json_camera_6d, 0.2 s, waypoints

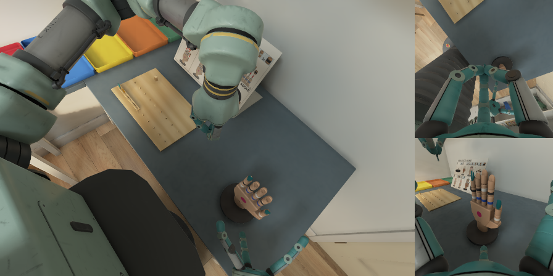R 118 223 496, 16 -87 48, 79 40 46, 142, tips 0 -109 127, 96 55 129, -96 55 129. L 4 -20 480, -12 46 88, 76 -53 38, 0, tips 0 9 146, 6 -4 146, -6 -3 147. Base. Camera 690, 11 -46 -88
{"right": {"position": [0.118, 0.223, 0.496], "rotation": [0.589, -0.303, -0.749, 0.792, 0.400, 0.461], "gripper": 0.142, "thumb": [0.000, -0.109, 0.127], "index": [0.096, 0.055, 0.129], "middle": [-0.096, 0.055, 0.129]}, "left": {"position": [0.004, -0.020, 0.480], "rotation": [-0.643, -0.711, 0.285, 0.757, -0.533, 0.378], "gripper": 0.000, "thumb": [0.000, 0.009, 0.146], "index": [0.006, -0.004, 0.146], "middle": [-0.006, -0.003, 0.147]}, "base": [0.000, 0.000, 0.000]}

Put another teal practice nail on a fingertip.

{"right": {"position": [0.118, 0.223, 0.496], "rotation": [0.588, -0.304, -0.749, 0.793, 0.399, 0.460], "gripper": 0.142, "thumb": [0.000, -0.109, 0.127], "index": [0.095, 0.055, 0.129], "middle": [-0.095, 0.055, 0.129]}, "left": {"position": [0.046, 0.014, 0.458], "rotation": [-0.643, -0.710, 0.289, 0.758, -0.533, 0.376], "gripper": 0.000, "thumb": [0.000, 0.001, 0.142], "index": [-0.001, 0.002, 0.142], "middle": [0.002, 0.004, 0.141]}, "base": [0.000, 0.000, 0.000]}
